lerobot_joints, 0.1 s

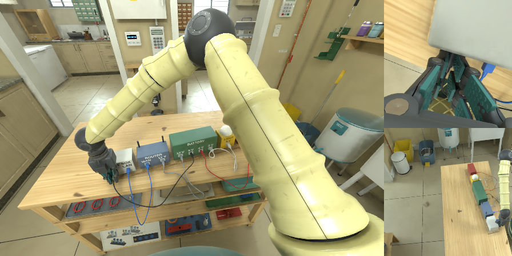R joints 123 -10 56 101 -58 -51 78, 557 279 60, 2 0 -100, 18 -98 0, 11. Torso joints 631. Base. Camera 135 -12 632, 78 -11 -62, -14 -99 0
{"j1.pos": 123.1, "j2.pos": -9.7, "j3.pos": 56.2, "j4.pos": 100.7, "j5.pos": -58.0, "j6.pos": -50.7, "j7.pos": 78.2, "grip.pos": 10, "t1.pos": 631.0, "forward.pos": 0.0, "left.pos": 0.0, "turn_left.pos": 0.0}

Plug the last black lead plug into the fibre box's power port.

{"j1.pos": 122.7, "j2.pos": -9.7, "j3.pos": 55.9, "j4.pos": 99.6, "j5.pos": -57.9, "j6.pos": -51.1, "j7.pos": 77.4, "grip.pos": 0, "t1.pos": 631.0, "forward.pos": 0.0, "left.pos": 0.0, "turn_left.pos": 0.0}
